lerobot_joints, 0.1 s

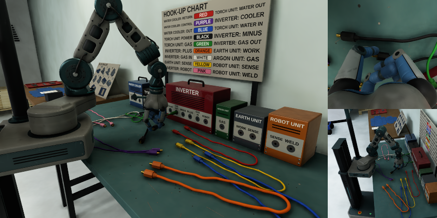R joints -55 65 23 127 -5 33 -26, 452 115 44, -4 8 -100, 94 34 -1, 32, tips 0 -25 160, -13 0 126, 0 26 161, 24 0 96. Torso joints 595. Base. Camera 138 -742 391, 37 88 -28, 92 -39 -2
{"j1.pos": -55.3, "j2.pos": 64.5, "j3.pos": 23.1, "j4.pos": 126.8, "j5.pos": -5.2, "j6.pos": 32.9, "j7.pos": -26.1, "grip.pos": 20, "thumb_x.pos": 0.0, "thumb_y.pos": -24.6, "thumb_z.pos": 159.6, "index_x.pos": -13.3, "index_y.pos": 0.0, "index_z.pos": 125.6, "middle_x.pos": 0.0, "middle_y.pos": 26.1, "middle_z.pos": 160.9, "ring_x.pos": 23.7, "ring_y.pos": 0.0, "ring_z.pos": 96.0, "t1.pos": 594.9, "forward.pos": 0.0, "left.pos": 0.0, "turn_left.pos": 0.0}

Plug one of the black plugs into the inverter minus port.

{"j1.pos": -53.3, "j2.pos": 61.4, "j3.pos": 24.0, "j4.pos": 126.4, "j5.pos": -4.7, "j6.pos": 33.7, "j7.pos": -41.8, "grip.pos": 10, "thumb_x.pos": 0.0, "thumb_y.pos": -14.1, "thumb_z.pos": 155.7, "index_x.pos": -14.0, "index_y.pos": 0.0, "index_z.pos": 124.0, "middle_x.pos": 0.0, "middle_y.pos": 10.6, "middle_z.pos": 155.1, "ring_x.pos": 23.4, "ring_y.pos": 0.0, "ring_z.pos": 98.3, "t1.pos": 594.9, "forward.pos": -0.1, "left.pos": 0.0, "turn_left.pos": 0.0}
